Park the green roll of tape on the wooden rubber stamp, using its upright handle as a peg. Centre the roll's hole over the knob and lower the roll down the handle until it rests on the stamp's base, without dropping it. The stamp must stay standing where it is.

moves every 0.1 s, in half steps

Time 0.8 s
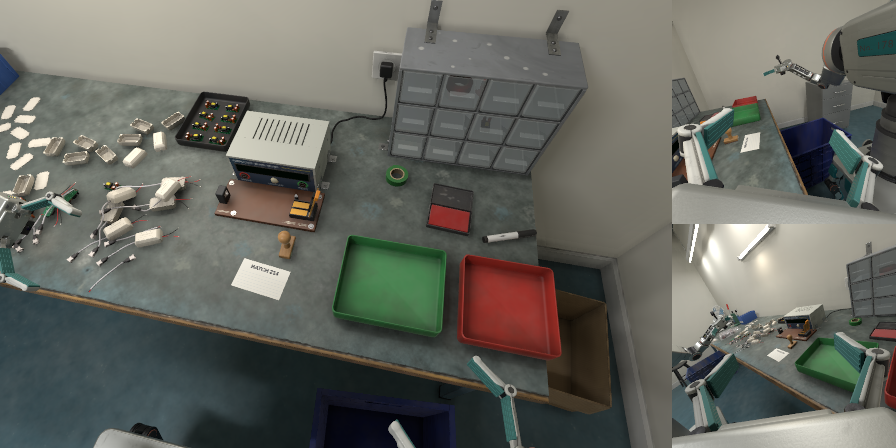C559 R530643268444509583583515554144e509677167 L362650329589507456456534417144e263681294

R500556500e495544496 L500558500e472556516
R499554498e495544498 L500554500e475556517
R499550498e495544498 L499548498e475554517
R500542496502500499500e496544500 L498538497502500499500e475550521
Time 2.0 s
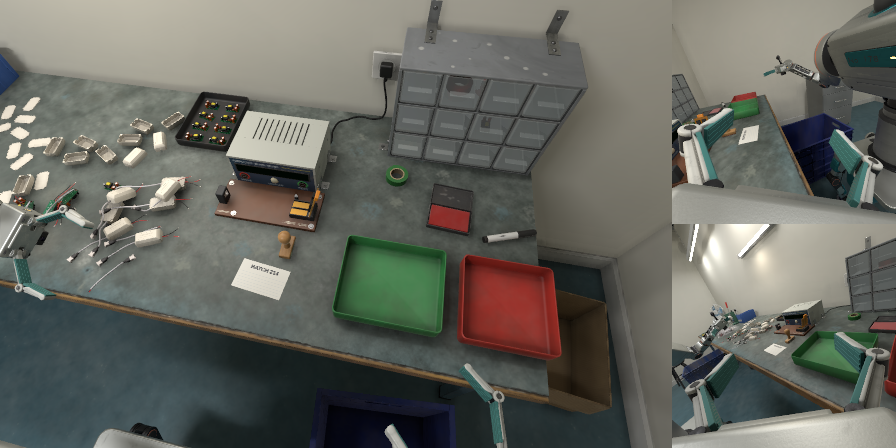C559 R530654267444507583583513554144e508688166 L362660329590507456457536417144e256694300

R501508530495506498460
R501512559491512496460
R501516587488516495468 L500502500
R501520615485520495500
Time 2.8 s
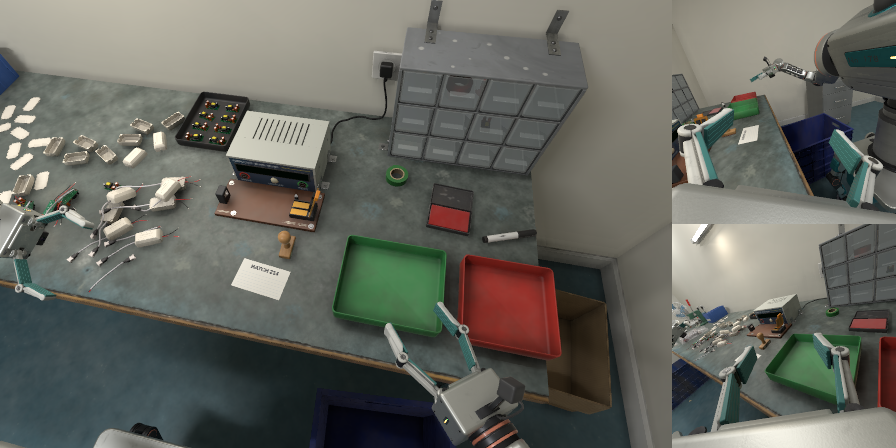C559 R530659299459522589591515538092e517684175 L362660329590507456457536417144e256694300

R501514651484524493500
R501512651484524493500
R501512651486524492500
R499514652486524492500
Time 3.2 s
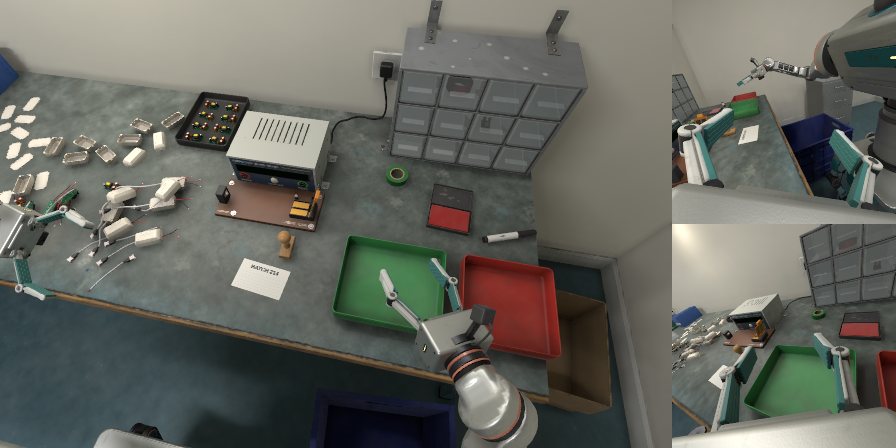C559 R530660323471531591596514526092e527672186 L362660329590507456457536417144e256694300

R500514650486524492500
R499514643484522493500
R505514635487522494500e532288606
R505518635487524494500e510286628
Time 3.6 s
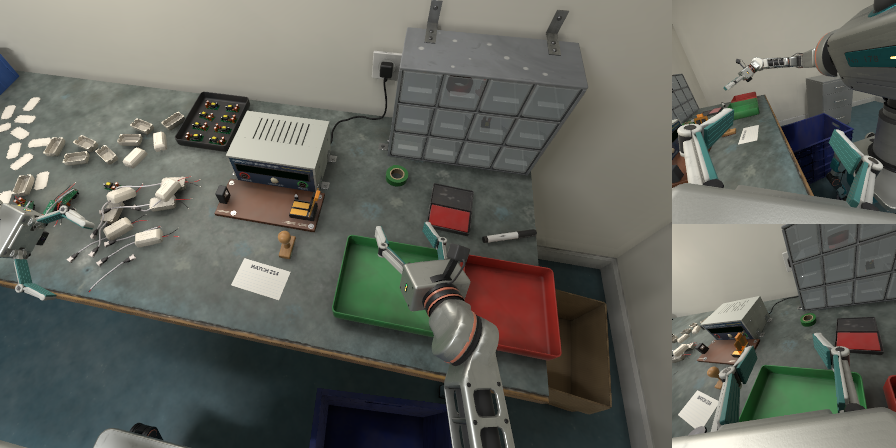C559 R530662346482539590598513514092e536645200 L362660329590507456457536417144e256694300

R507522638486524492500e487306655
R503530648484524493500e463330678
R499532652484522493500e441356697
R500538650484522493500e425386699
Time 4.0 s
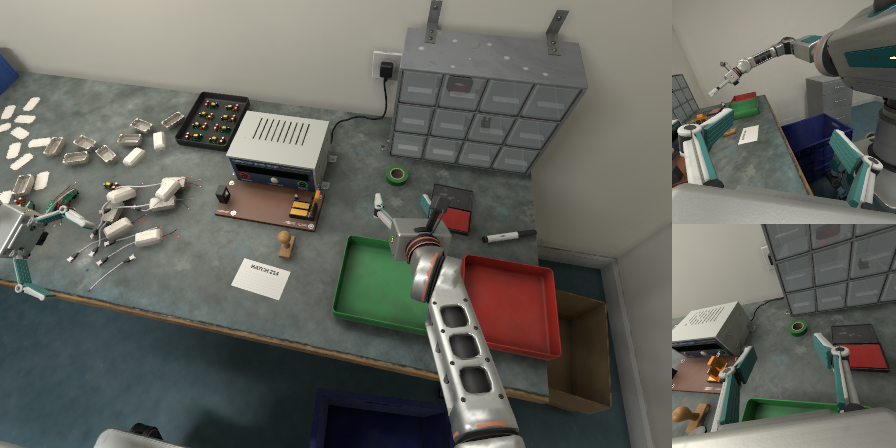C559 R531667368495547588600510500092e533617225 L362660329590507456457536417144e256694300

R504546649484522493500e412420697
R507554641486522492500
R509562633486522492500
R508566615486522492500
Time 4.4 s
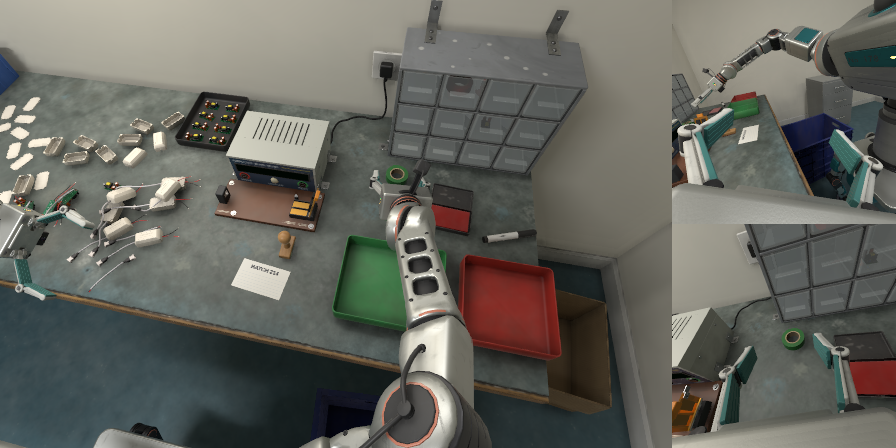C559 R532675390507554584599505489092e520608254 L362660329590507456457535417144e256694300

R509566594484522493500
R508556567487520494500e428520601
R507544544490518494500e451524572
R508528526
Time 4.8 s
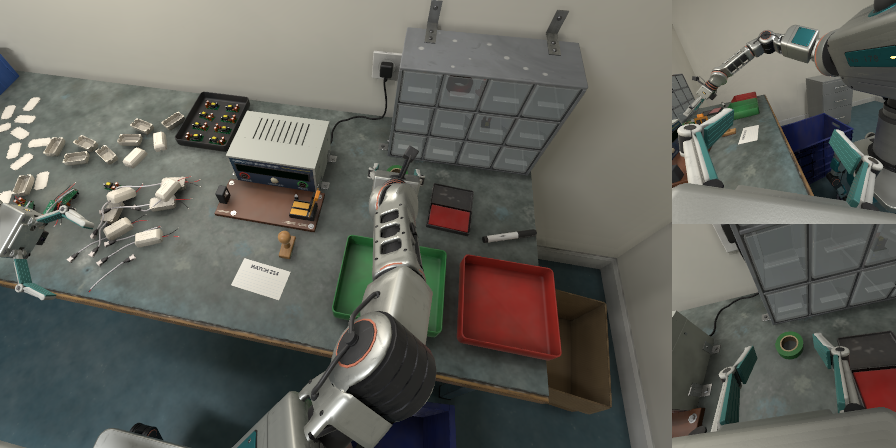C559 R533684400516560578598501479092e509611272 L362660329590507456457536417144e256694300

R505516513496508498500
hold
hold
hold
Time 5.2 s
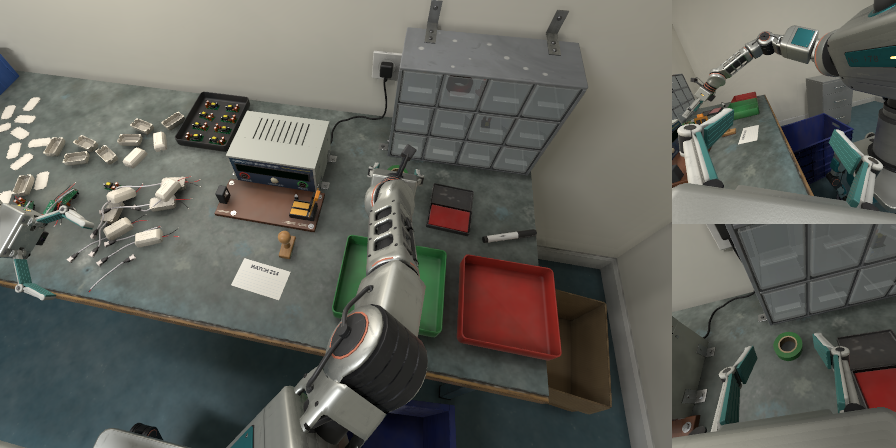C559 R533685402519560577597500476092e507613274 L362660329590507456457536417144e256694300

hold
hold
R501510506
R505520513e503530510
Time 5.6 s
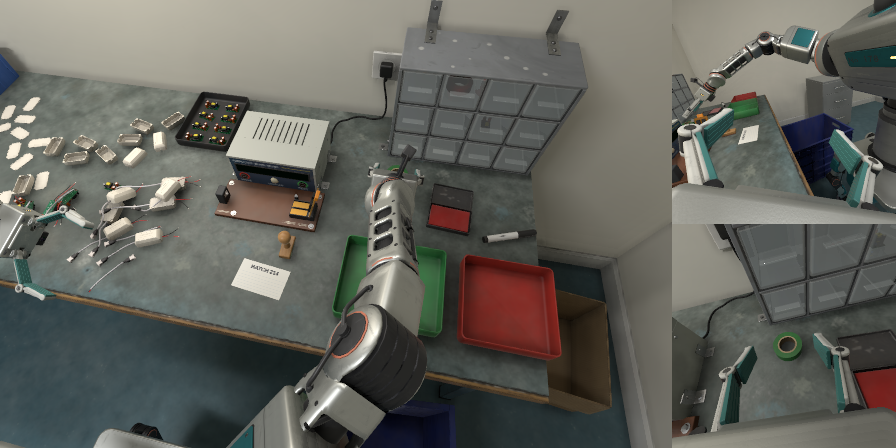C559 R533685402519560577597500476092e507613275 L362660329590507456457536417144e256694300

R508542526e505560518
R513560534e503582526
R513562539
R514558536
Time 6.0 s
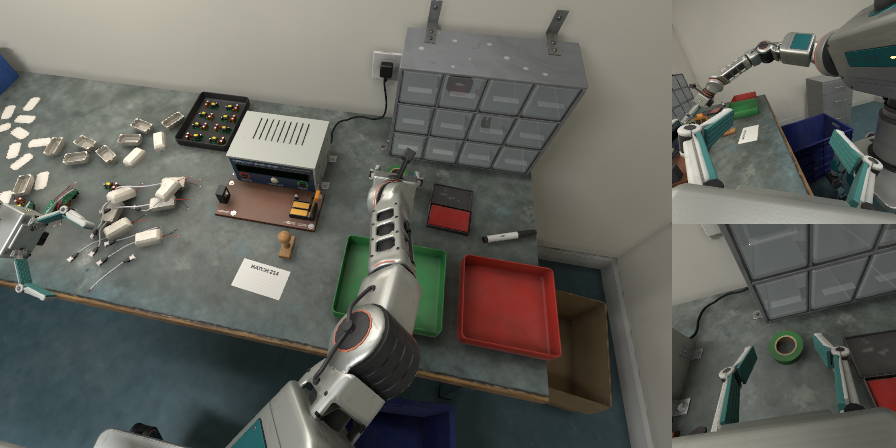C559 R535693406519561577597500476092e508624278 L362660329590507456457535417144e256694300

R508544530e491572524
R507532521e493558516
R505522513e497540506
hold
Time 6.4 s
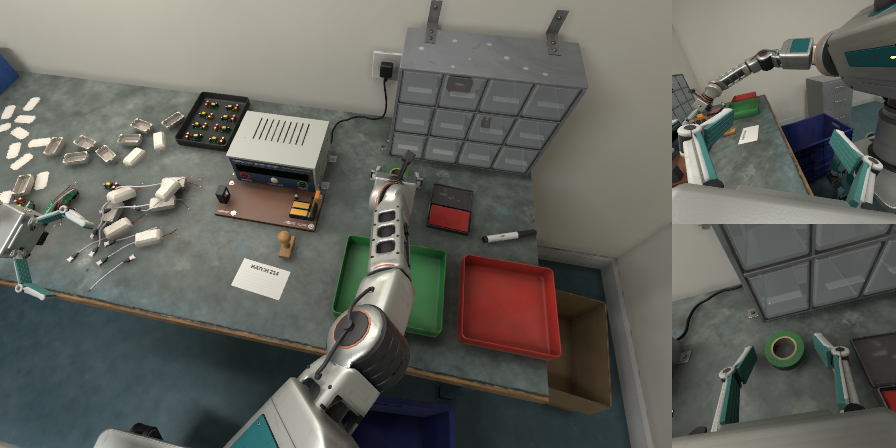C559 R536699410519561577597500476092e507634281 L362660329590507456457536417144e256694300

hold
R500500500500500500461
R500498500
hold
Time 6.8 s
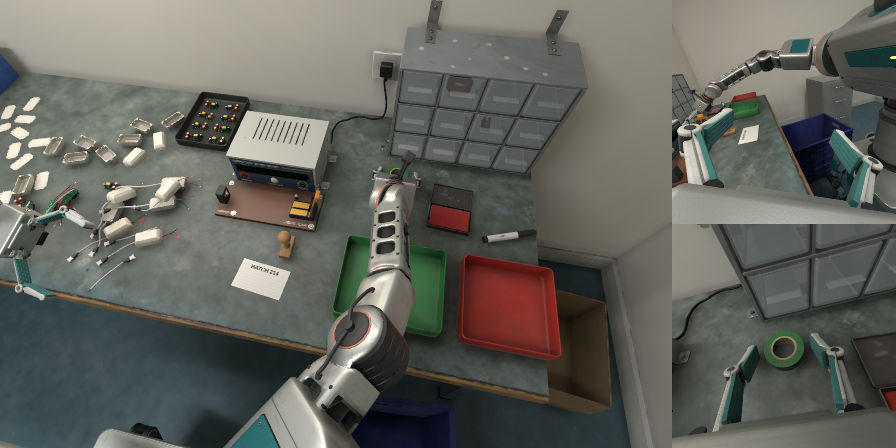C559 R536700410519561577597500476083e507635281 L362660329590507456457536417144e256694300

hold
hold
hold
R500500500500500500491
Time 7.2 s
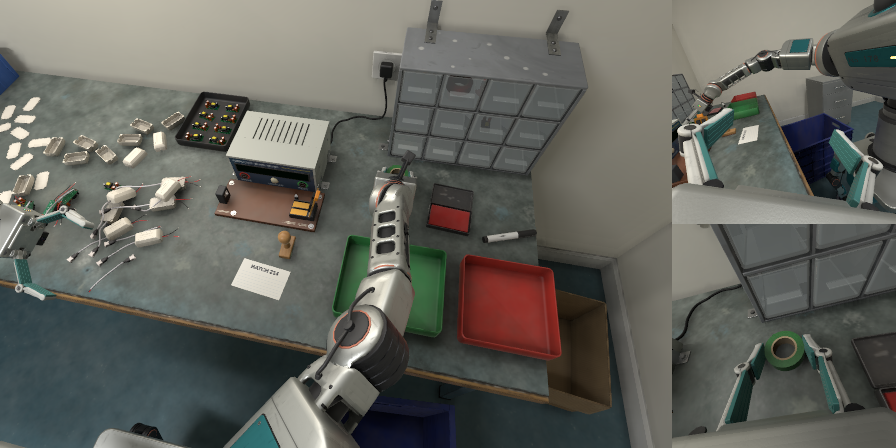C559 R536700411519561577597500476061e506635281 L362660329590507456457535417144e256694300

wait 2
R500488500
R497474499
R492446493500496500500
R480420486500492500500
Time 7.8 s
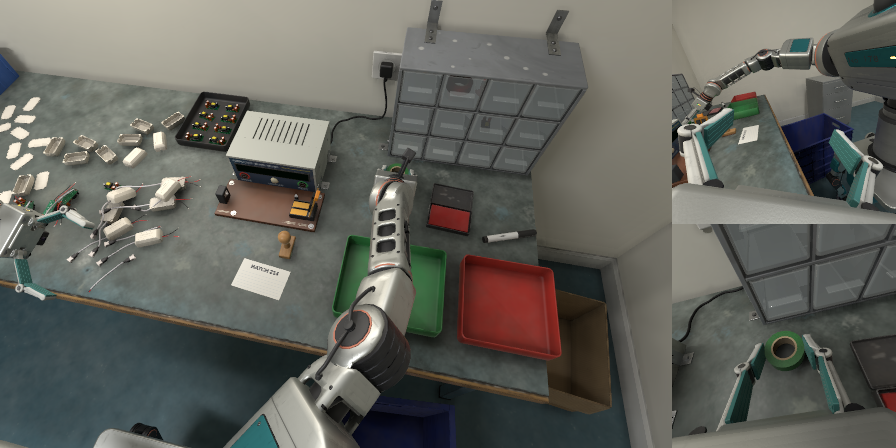C559 R536696410519561577597500477061e507632281 L362660329590507456457535417144e256694300

R462404469500486500500
R442398455500480500500
R422404439500476500500
R407416429498476501500e540418417
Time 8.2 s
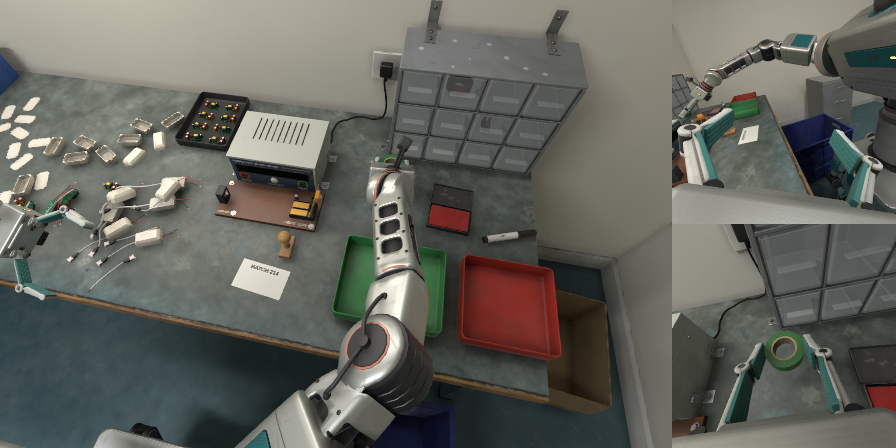C559 R528681405512560579599500485061e512619272 L362660329590507456457536417144e256694300

R396430421498474501500e537426415
R388442416498474501500e531434418
R386454413498474501500e529444421
R382462410498474501500
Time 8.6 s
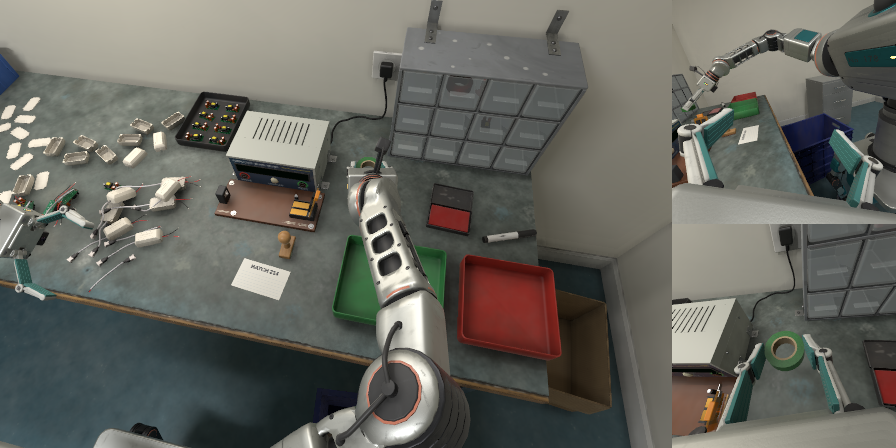C559 R512671392502560580600499498061e517607259 L362660329590507456457535417144e256694300

R382470410498474501500
R381476409498474501500
R380482410498474501500
R379488408498474501500
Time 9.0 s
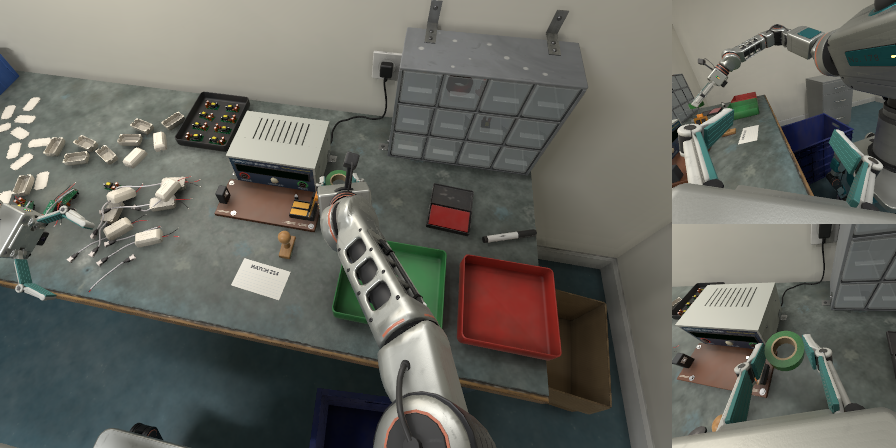C559 R494666378491560579599499512061e520601249 L362660329590507456457535417144e256694299

R379496408498474501500
R379504408498476501500
R386516413499478503500
R395530420499482503500
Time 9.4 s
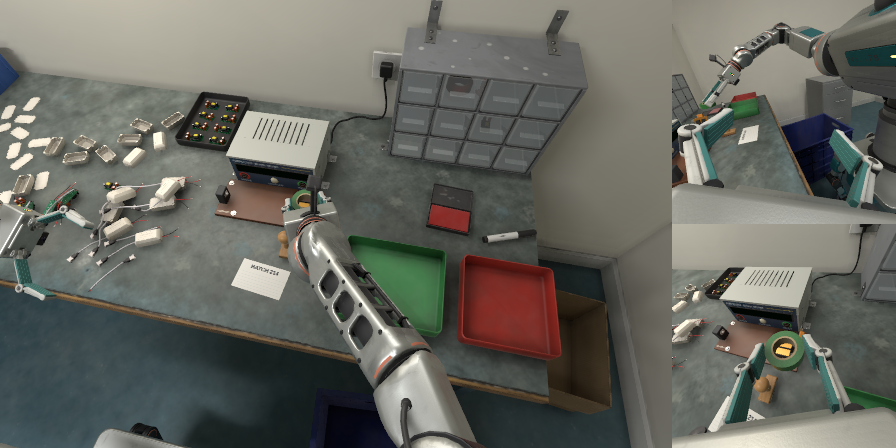C559 R475666364481561577597500524061e522599241 L362660329590507456457535417144e256694299

R416546437
R440556456
R466552476
R484542488
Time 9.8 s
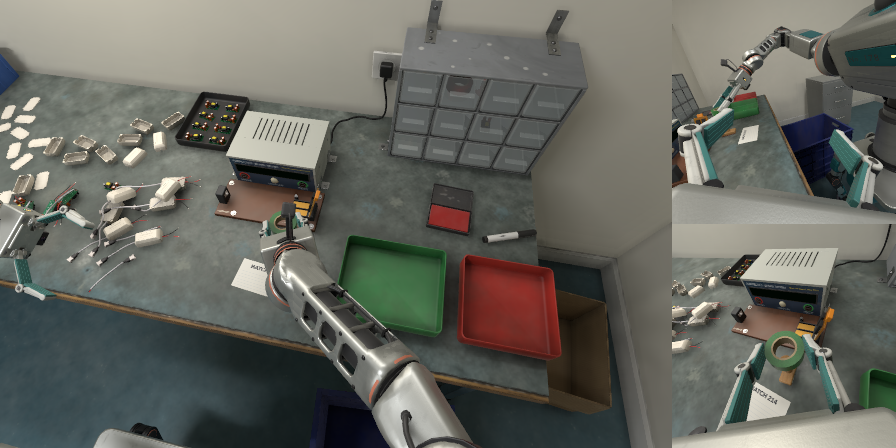C559 R464673356477561576596500529061e525605241 L362660329590507456457535417144e256694299

R494524494
hold
hold
R500502500
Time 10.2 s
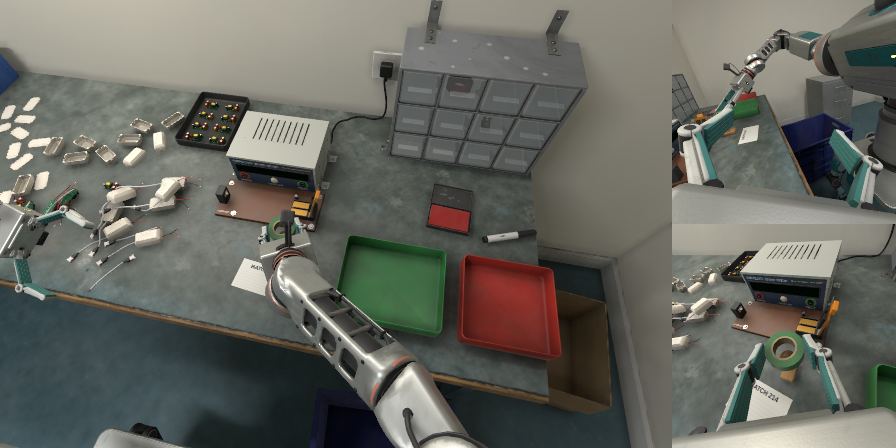C559 R463676355476561576596501529061e526607242 L362660329590507456457536417144e256694299

hold
hold
R498504501
R498508501
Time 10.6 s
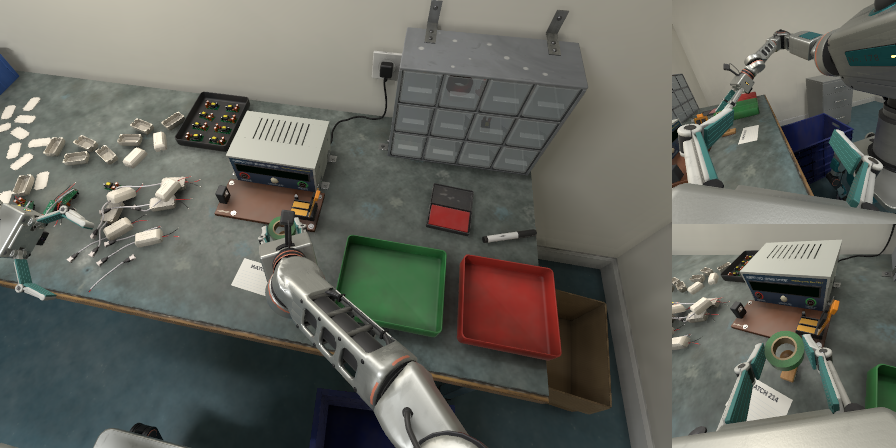C559 R463677355476561576596501529061e526607242 L362660329590507456457535417144e256694299

R498516501
R499524503
R499530503
R501536502
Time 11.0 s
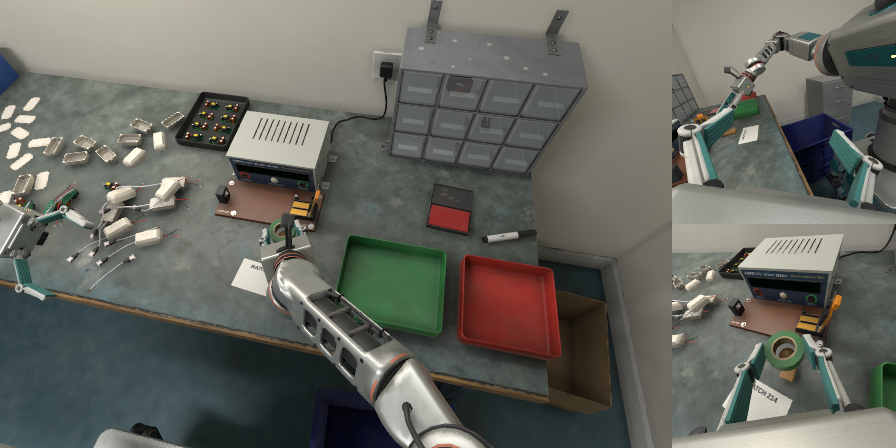C559 R463681355476561576596501529061e526609243 L362660329590507456457535417144e256694299

R500538500
R500540500
R500538500
R500540500
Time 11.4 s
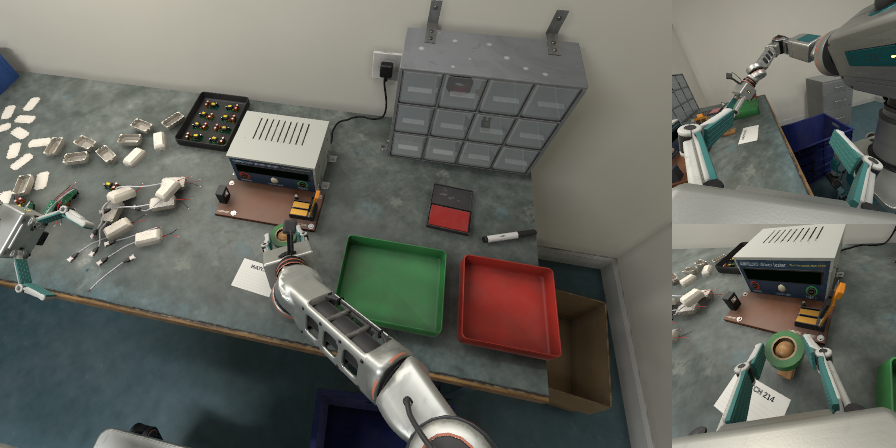C559 R463687355476561576596501529061e527614245 L362660329590507456457535417144e256694299

R500540500
R499540498
R499536498
R501532497
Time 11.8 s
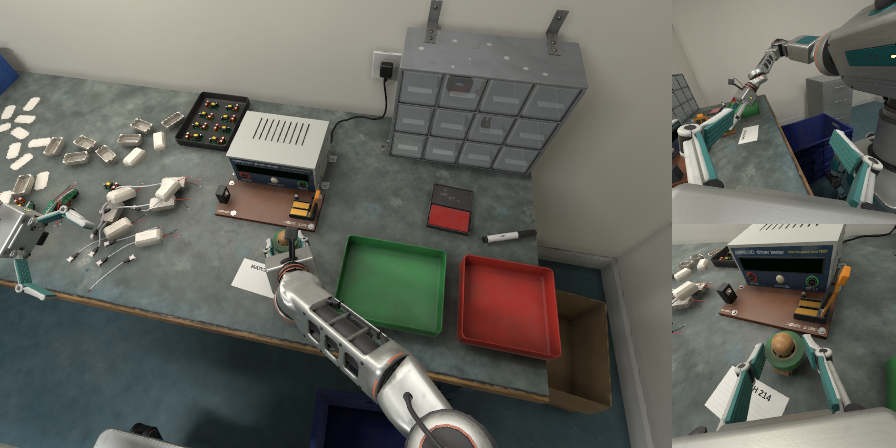C559 R463693355476561576596501529061e528619246 L362660329590507456457535417144e256694299

R500524500
R501516502
hold
hold
hold
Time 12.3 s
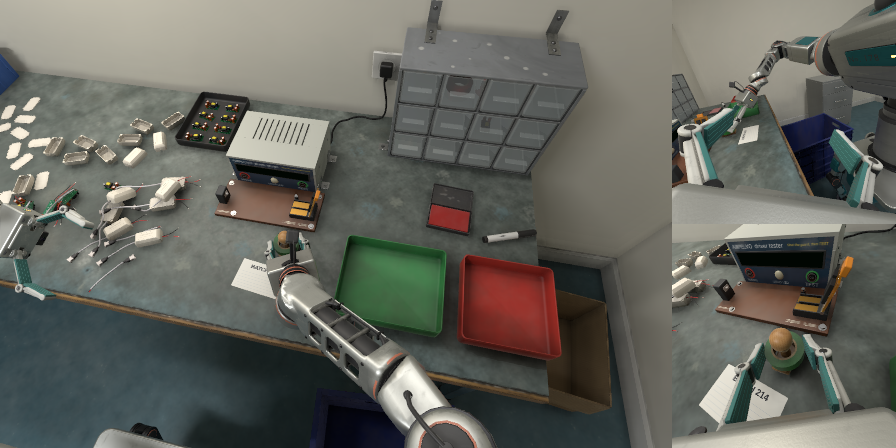C559 R463695355476561576596501529061e528621247 L362660329590507456457536417144e256694299

R500504500499500498515
hold
hold
R500500500
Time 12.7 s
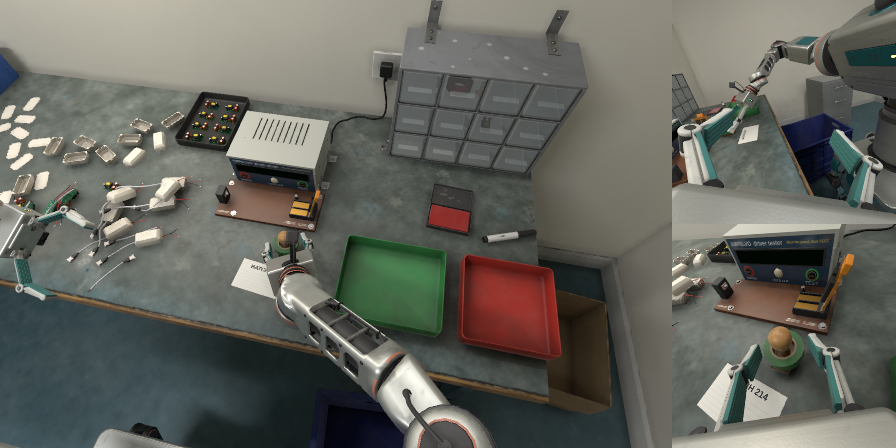C559 R463696355477561576596500529076e528621247 L362660329590507456457535417144e256694299

R501496497
R502488492
R505480484
R510456469498500501500
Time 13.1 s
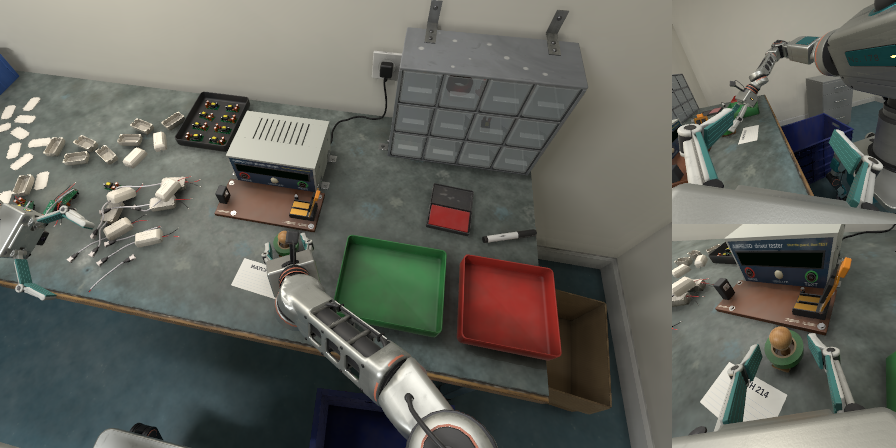C559 R463694354477561576596500529076e528620246 L362660329590507456457535417144e256694299

R515436453497500499500
R520416438e509442414
R521406428495500498500e507440404
R521408428e505448400
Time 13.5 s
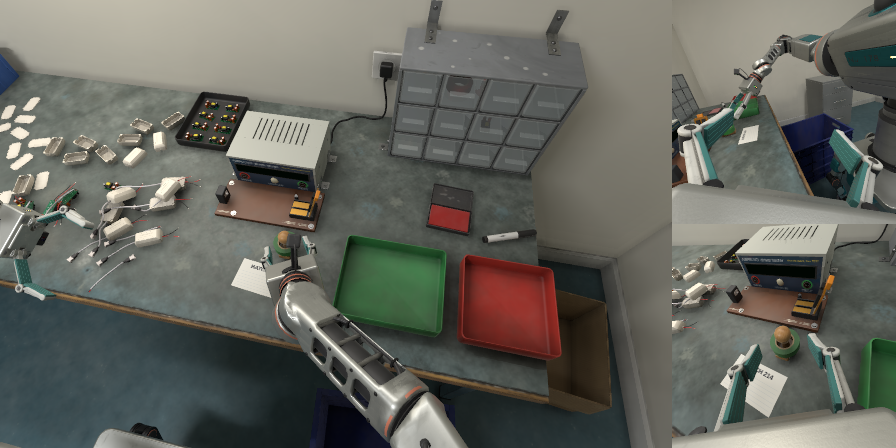C559 R467681345477562575596500529076e530613235 L362660329590507456457535417144e256694299

R519416436
R514436451496498500500
R509456467
R505476481
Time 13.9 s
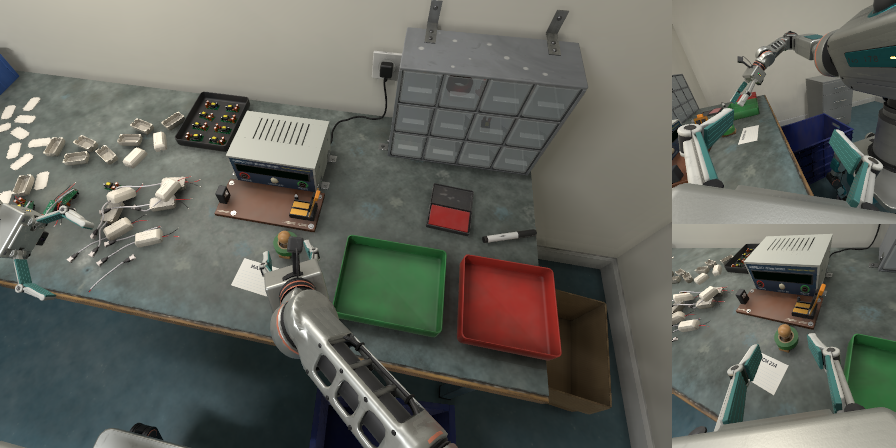C559 R469671337476563574595501530076e531609222 L362660329590507456457536417144e256694300

R502490492497500499500
hold
hold
hold
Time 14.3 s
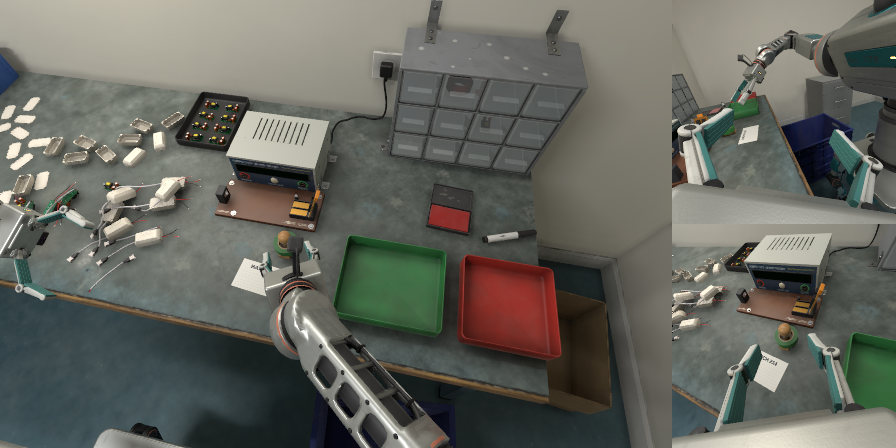C559 R469670336477564573595501530076e531608221 L362660329590507456457535417144e256694300

R500498500
hold
hold
hold
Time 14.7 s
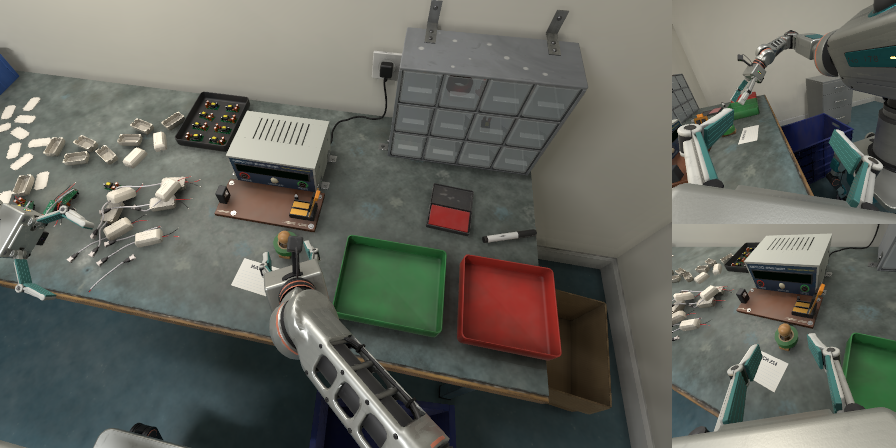C559 R469670336477564573595501530076e530608221 L362660329590507456457536417144e256694300

hold
hold
hold
hold
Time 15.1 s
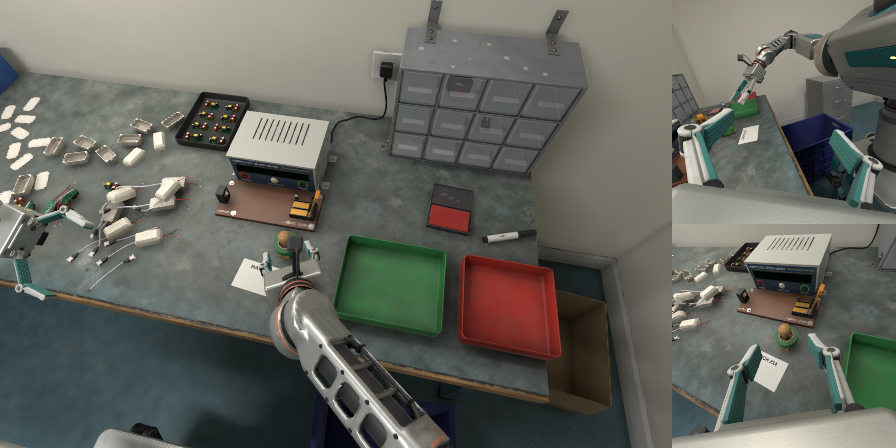C559 R469670336477564573595501530076e530608221 L362660329590507456457535417144e256694300

done
